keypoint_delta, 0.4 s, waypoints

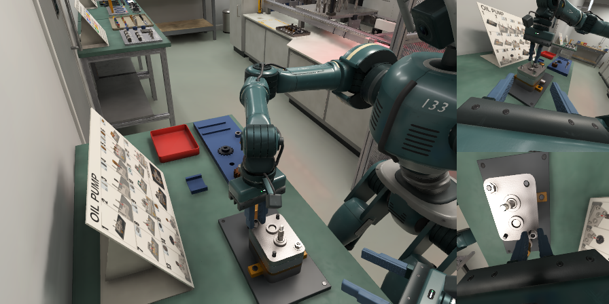R 52 526 486, 0 100 -1, -88 -1 -47, 19. L 222 494 333, -75 13 65, 66 1 75, 75. Base. Camera 631, -1 57 82, 100 2 0

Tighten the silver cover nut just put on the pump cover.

R500500500496500499505500501 L500500500 B500500500
